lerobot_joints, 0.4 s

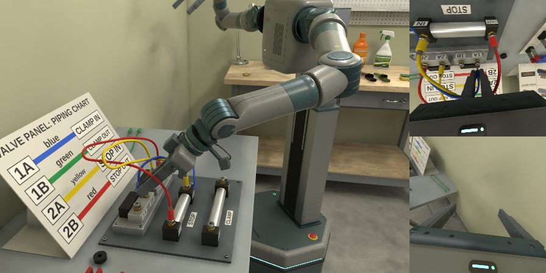R joints 7 81 51 138 -83 94 24, 423 -434 483, 76 14 -64, 30 -94 16, 128. L joints 68 63 -77 62 -71 40 145, 783 584 117, 66 -25 -71, 35 94 0, 13. Torso joints 788. Base. Camera 839 1250 549, -28 -87 -41, -95 30 0
{"right_j1.pos": 6.7, "right_j2.pos": 81.2, "right_j3.pos": 51.4, "right_j4.pos": 138.3, "right_j5.pos": -82.8, "right_j6.pos": 94.4, "right_j7.pos": 24.2, "right_grip.pos": 100, "left_j1.pos": 68.2, "left_j2.pos": 62.9, "left_j3.pos": -77.0, "left_j4.pos": 61.8, "left_j5.pos": -71.0, "left_j6.pos": 39.9, "left_j7.pos": 144.6, "left_grip.pos": 10, "t1.pos": 787.7, "forward.pos": 0.0, "left.pos": 0.0, "turn_left.pos": 0.0}

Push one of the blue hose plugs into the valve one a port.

{"right_j1.pos": 6.7, "right_j2.pos": 81.2, "right_j3.pos": 51.4, "right_j4.pos": 138.3, "right_j5.pos": -82.8, "right_j6.pos": 94.4, "right_j7.pos": 24.2, "right_grip.pos": 100, "left_j1.pos": 68.6, "left_j2.pos": 61.1, "left_j3.pos": -76.8, "left_j4.pos": 59.3, "left_j5.pos": -71.0, "left_j6.pos": 40.3, "left_j7.pos": 143.7, "left_grip.pos": 0, "t1.pos": 787.7, "forward.pos": 0.0, "left.pos": 0.0, "turn_left.pos": 0.0}
